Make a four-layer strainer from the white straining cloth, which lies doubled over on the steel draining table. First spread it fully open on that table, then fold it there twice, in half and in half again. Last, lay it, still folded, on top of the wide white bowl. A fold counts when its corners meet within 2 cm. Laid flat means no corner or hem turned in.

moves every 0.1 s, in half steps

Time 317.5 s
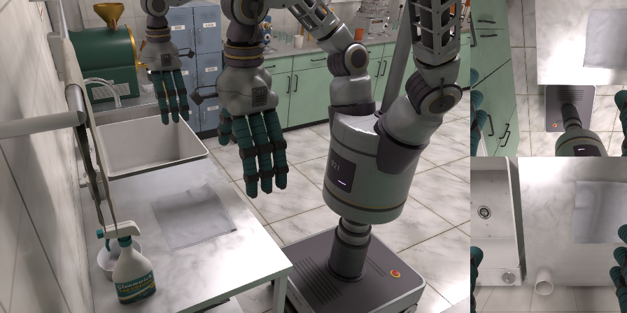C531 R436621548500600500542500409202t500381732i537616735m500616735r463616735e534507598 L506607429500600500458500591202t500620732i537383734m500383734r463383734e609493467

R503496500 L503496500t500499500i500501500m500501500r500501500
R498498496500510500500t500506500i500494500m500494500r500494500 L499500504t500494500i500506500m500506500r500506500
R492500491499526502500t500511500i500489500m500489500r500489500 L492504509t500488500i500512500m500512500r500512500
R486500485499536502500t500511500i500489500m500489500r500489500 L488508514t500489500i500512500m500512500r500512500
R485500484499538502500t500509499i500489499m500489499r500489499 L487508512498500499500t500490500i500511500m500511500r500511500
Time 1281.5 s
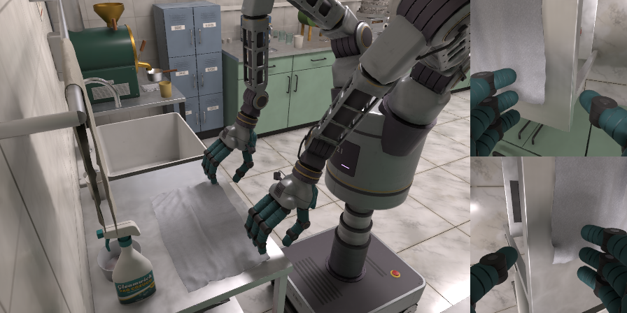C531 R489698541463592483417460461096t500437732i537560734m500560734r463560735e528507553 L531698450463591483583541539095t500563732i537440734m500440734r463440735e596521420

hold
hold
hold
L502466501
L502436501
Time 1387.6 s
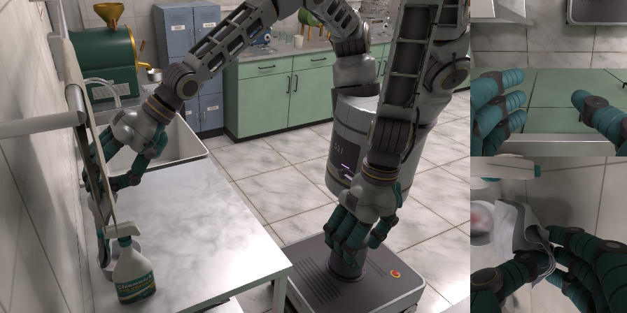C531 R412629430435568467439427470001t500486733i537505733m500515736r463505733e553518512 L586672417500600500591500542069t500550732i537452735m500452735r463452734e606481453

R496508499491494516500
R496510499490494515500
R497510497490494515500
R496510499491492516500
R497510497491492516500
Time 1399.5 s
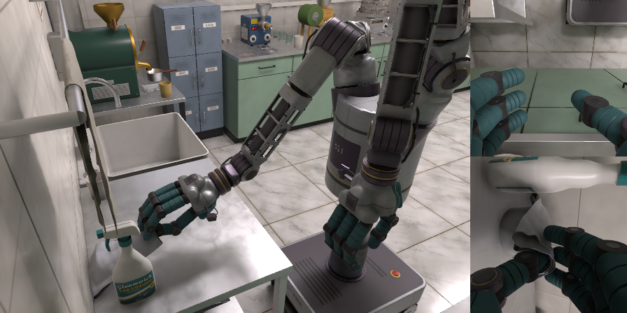C531 R436675440417536458468407484001t500487732i537505733m500516737r463505733e570552488 L586672417500600500591500543069t500550732i537452735m500452735r463452734e605481454

R492480509501496496500
R493492515500494497500
R493496518500492500500
R494500519500492500500
R498500517500494500500
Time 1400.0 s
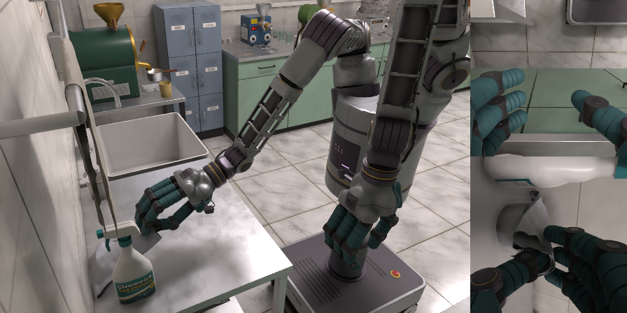C531 R434674444420538454467407481001t500487733i537505733m500516737r463505733e565548492 L586672417500600500591500542069t500550732i537452735m500452735r463452734e605481454

R501502514499494502500
R503506505497496503500
R503514505496498505500
R506520505496500505500
R508528507496500505500
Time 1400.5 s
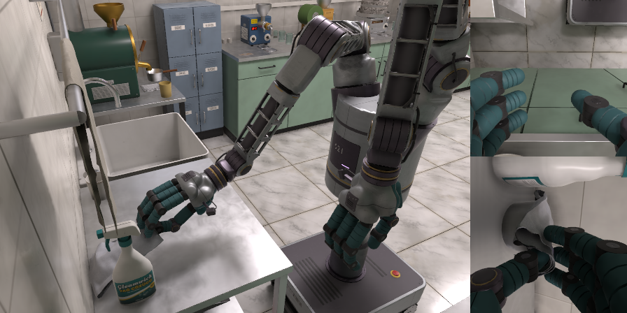C531 R435678445420534451470406482001t500487732i537505733m500516737r463505733e562552493 L586672416500600500591500542069t500550732i537452735m500452735r463452734e605481454

R509532505496500505500
R509536508498500506500
R509536508e504558490
R509524505499500502500e504542493
Re498518499
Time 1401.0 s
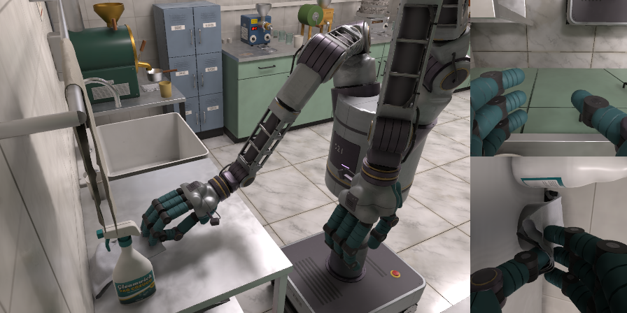C531 R436687446419531451474405484001t500487732i537505733m500516737r463505733e563563490 L586672416500600500591500542069t500550732i537452735m500452735r463452734e605481454

hold
hold
R500496503
hold
hold
hold
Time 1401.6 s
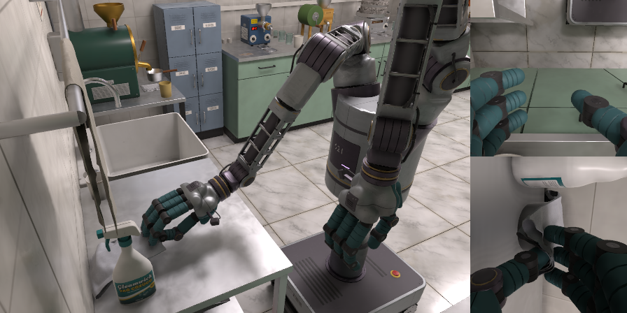C531 R436687446419531451473405484001t500487732i537505733m500516737r463505733e563562491 L586672416500600500591500542069t500550732i537452735m500452735r463452734e605481454

R505496504500506500500
R507496504500510500500
R510498501499510502500
R509500502499510502500
R505502504500508500500
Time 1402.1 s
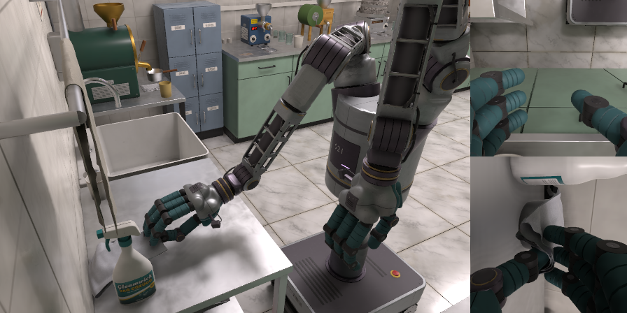C531 R438687446416531456472405486001t500487732i537505733m500516737r463505733e566563489 L586672416500600500591500542069t500550732i537452735m500452735r463452734e605481454

R503500503
R502500501500502500500
R502504501
R500508500
R500510500
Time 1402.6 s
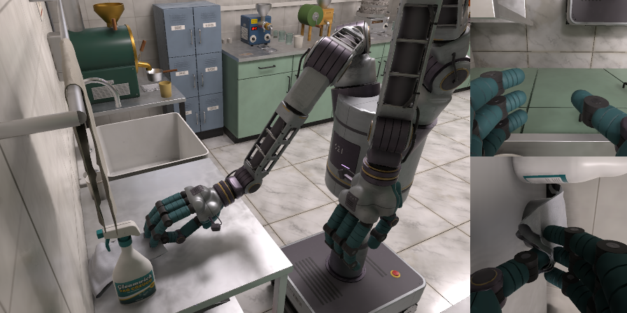C531 R438689446415531458472405487001t500487732i537505733m500516737r463505733e567565488 L586672417500600500591500542069t500550732i537452735m500452735r463452734e605481454

hold
R500498503
R500496503
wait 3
Rt500506497i500502501m500492497r500502501
Rt500497498i500510501m500500497r500511501
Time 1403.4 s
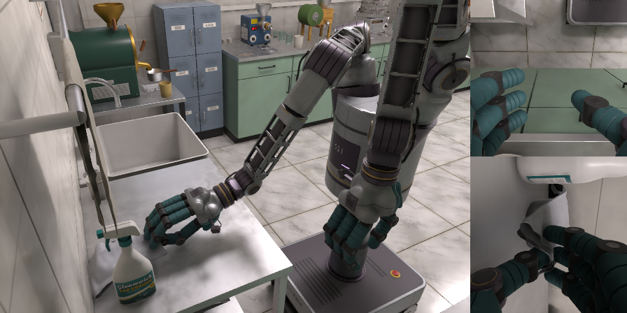C531 R437690445415531458472405487001t500487732i537505733m500516737r463505733e567566488 L586672416500600500591500542069t500550732i537452735m500452735r463452734e605481454

Rt500486499i500519502m500509498r500518501
Rt500483500i500519501m500512499r500518501
Rt500485501i500514501m500512500r500514501
Rt500492500m500506500
Rt500497500
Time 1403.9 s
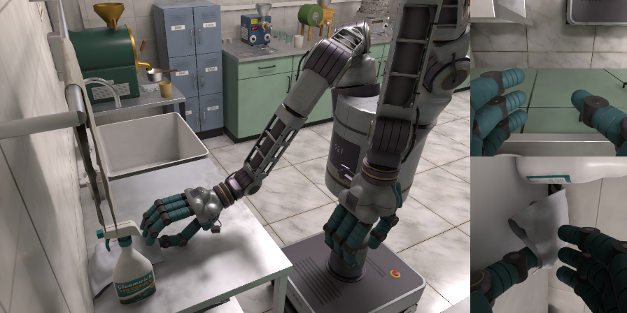C531 R437690445415531458472405487029t500471732i537527735m500528735r463526735e567566488 L586672417500600500591500542069t500550732i537452735m500452735r463452734e605481454

hold
hold
Rt500499500
hold
hold
Rt500498500
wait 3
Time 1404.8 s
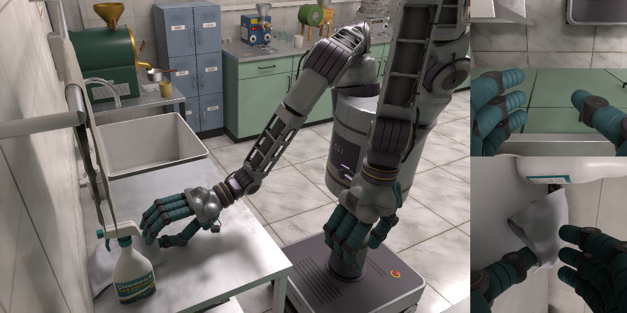C531 R437690445415532458472405486030t500469732i537527735m500528735r463527735e566565488 L586672417500600500591500542069t500550732i537452735m500452735r463452734e605481454

R506498505
R510500506500500500500
R513502509
R515502510500500500500
R516502512501500498500
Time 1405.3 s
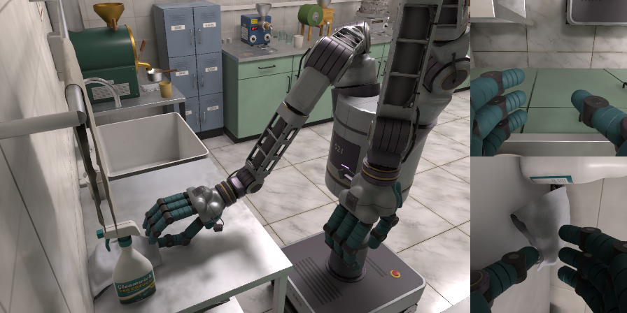C531 R440691447415533458470406486030t500470732i537527735m500528735r463527735e567564488 L586672417500600500591500542069t500550732i537452735m500452735r463452734e605481454

R519502511501500498500
R521500513501500498500
R524498515501500498500
R525498517500500497500t500499501
R525496517501500496500
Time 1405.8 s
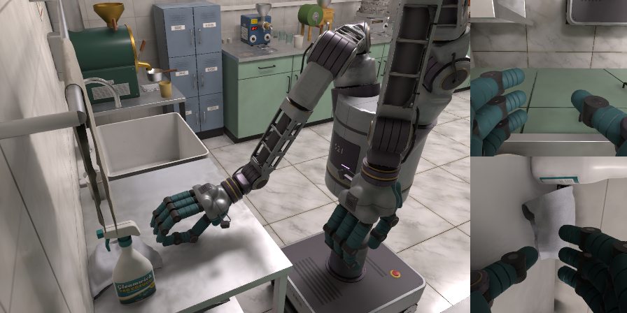C531 R446691450416536459467407484031t500469732i537527735m500528735r463527735e569560488 L586672416500600500591500542069t500550732i537452735m500452735r463452734e605481454

R528494516502500494500t500493501i500506500m500506500r500506500
R530488518502500494500t500491500i500510500m500510500r500510500e513476498
R531480522504500493500
R533474526505500491500r500506500
R535468530506502487500
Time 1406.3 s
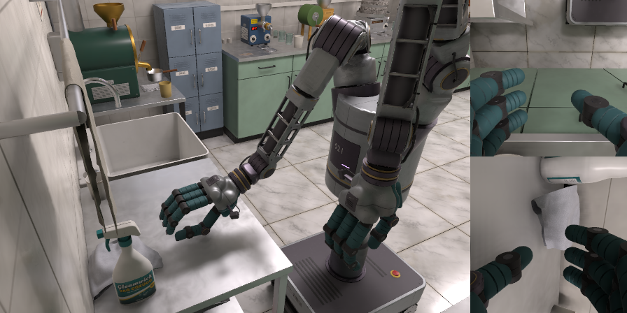C531 R454688455419544460461410481049t500460732i537537735m500537735r463537735e572550488 L586672416500600500591500542069t500550732i537452735m500452735r463452734e605481454

R536464531507502485500
R529466525505500488500
R514482515502500494500
hold
hold
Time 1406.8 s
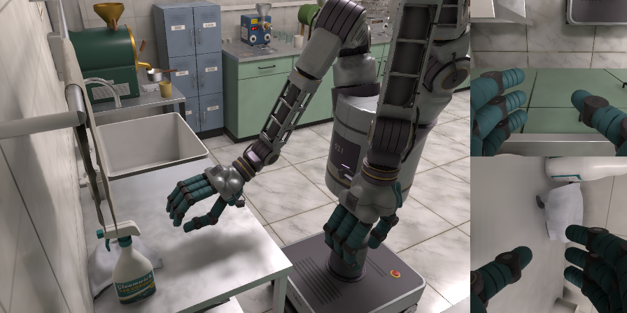C531 R459684459422550462455413478050t500460732i537537735m500538735r463538735e572538491 L586672416500600500591500542069t500550732i537452735m500452735r463452734e605481454

R500496503
hold
R500494506500498500500t500498500i500502500m500502500r500502500
R490488521501486498500t500493500i500508500m500507500r500507500
R481484537503472497500t500487500i500513500m500513500r500513500e424478545
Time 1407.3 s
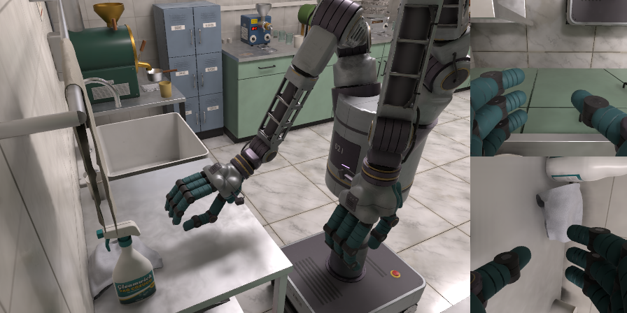C531 R458683461425550458456414475058t500456732i537542735m500542735r463542735e570537493 L586672416500600500591500542069t500550732i537452735m500452735r463452734e605481454

R476482546503464497500t500483500i500517500m500517500r500516500
R476482546501462496500t500481500i500518500m500518500r500518500
R476482543501460496500t500481500i500518500m500518500r500518500
R476486543501460496500
R477488541500462494500t500492499e410500573
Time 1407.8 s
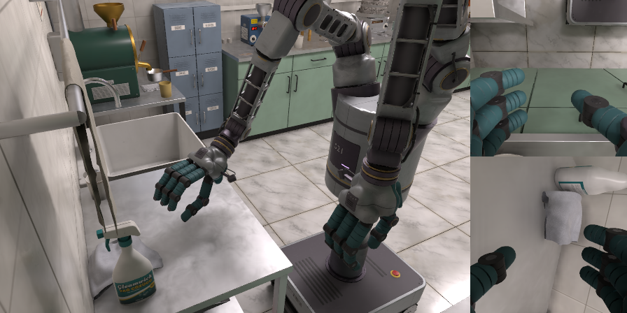C531 R452679470444553437466416459106t500432733i537566735m500566735r463566735e547531510 L586672417500600500591500542069t500550732i537452735m500452735r463452735e605481454

R477488538500462494500
R477490538501462496500
R474492539501462496500
R474494536500462497500
R473496535497462497500e439542553
